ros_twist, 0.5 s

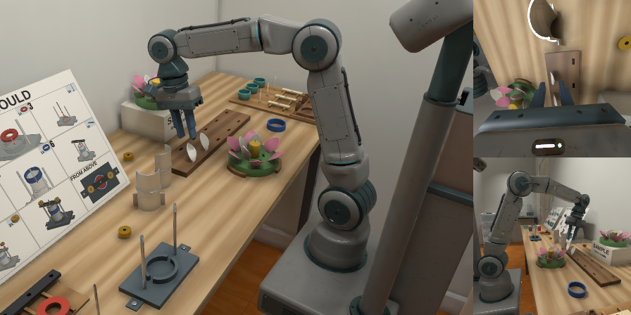R 478 85 93, -26 -2 -97, 96 6 -26, 26. Camera -120 901 649, 41 -75 -52, -86 -51 6

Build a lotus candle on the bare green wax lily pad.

twist: {linear: {x: -0.015, y: -0.001, z: -0.057}, angular: {x: 0.01, y: 0.01, z: 0.02}}
gripper: {position: 0.026}
